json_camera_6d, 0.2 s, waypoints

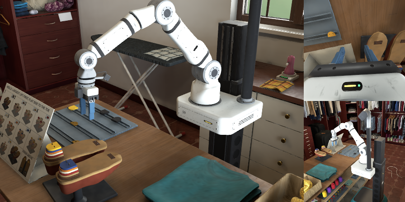R -260 52 1359, -4 94 33, 61 28 -74, 59. Base. Camera 806, -2 -91 -41
{"arm": {"position": [-0.260, 0.052, 1.359], "rotation": [0.788, -0.175, 0.591, 0.615, 0.281, -0.737], "gripper": 0.059}, "base": [0.000, 0.000, 0.000]}

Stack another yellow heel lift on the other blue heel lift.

{"arm": {"position": [-0.247, 0.038, 1.421], "rotation": [0.778, -0.228, 0.586, 0.628, 0.233, -0.743], "gripper": 0.059}, "base": [0.000, 0.000, 0.000]}
